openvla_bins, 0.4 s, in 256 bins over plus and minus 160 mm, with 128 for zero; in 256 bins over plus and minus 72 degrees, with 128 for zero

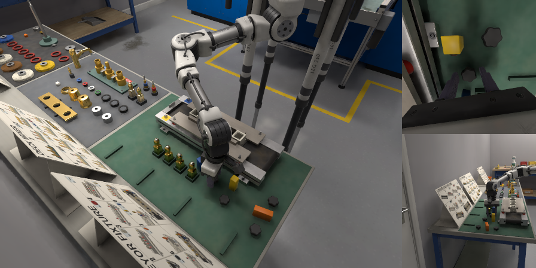R 45 149 807, 0 68 73, -47 65 -60, 48. Base. Camera 715, 0 -69 -73

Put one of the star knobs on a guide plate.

129 130 130 128 128 128 19 128 128 128
